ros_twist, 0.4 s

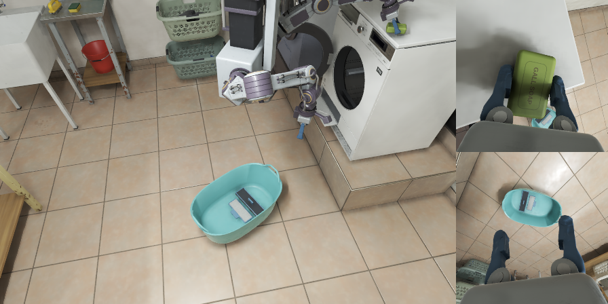R 323 -218 993, -1 -2 -100, 1 -100 2, 72. L 587 425 1142, 56 4 -83, 6 -100 0, 52. Base. Camera 411 -1100 1868, -28 58 -76, 92 39 -5

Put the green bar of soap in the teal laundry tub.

right_twist: {linear: {x: 0.000, y: 0.000, z: 0.000}, angular: {x: 0.00, y: 0.00, z: 0.00}}
right_gripper: {position: 0.072}
left_twist: {linear: {x: -0.059, y: -0.039, z: 0.111}, angular: {x: 0.00, y: 0.00, z: 0.00}}
left_gripper: {position: 0.043}
cmd_vel: {linear: {x: 0.000, y: 0.000}, angular: {z: 0.000}}
